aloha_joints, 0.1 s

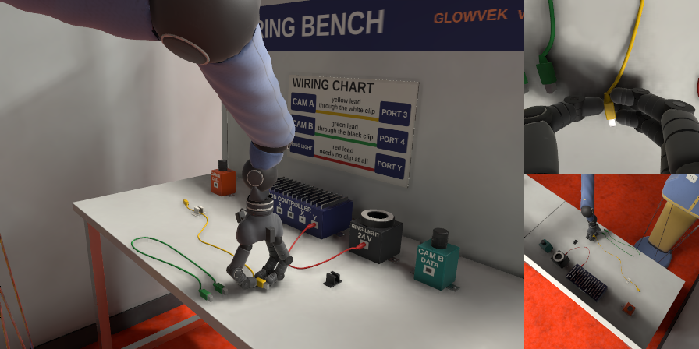R joints 66 67 -99 103 -62 -16 129, 593 -500 10, 0 0 -100, 99 -11 0, 11, tips 0 -21 159, 15 8 161, -15 17 160. Torso joints 928. Base. Camera 36 -1150 518, 63 73 -28, 76 -65 1
[1.149, 1.167, -1.721, 1.804, -1.074, -0.287, 2.259, 0.07, 0.000, -0.021, 0.159, 0.015, 0.008, 0.161, -0.015, 0.017, 0.160, 0.928, 0.000, 0.000, 0.000]

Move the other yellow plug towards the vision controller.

[1.177, 1.177, -1.727, 1.823, -1.095, -0.278, 2.273, 0.00, 0.000, -0.006, 0.151, 0.015, -0.003, 0.153, -0.015, 0.006, 0.154, 0.930, 0.000, 0.000, 0.000]
